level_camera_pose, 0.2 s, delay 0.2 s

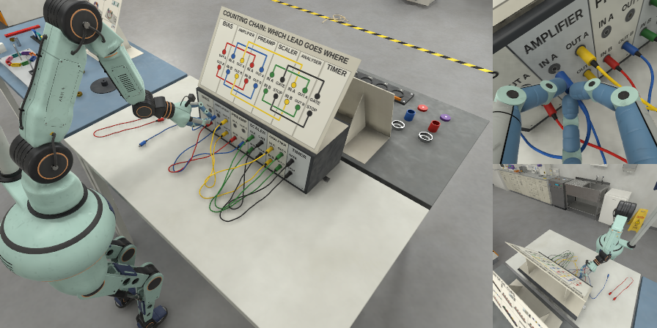R -144 798 998, 79 52 31, -10 61 -78, 7, tips 0 -20 147, 7 -2 141, -7 -2 141. Base. Camera 925, 0 72 69, 100 0 0
R464700499579552531490561422007t500500500i500500500m500500500 B500500500

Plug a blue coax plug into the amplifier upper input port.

R465700501580553530489561421009i484498491m516498491
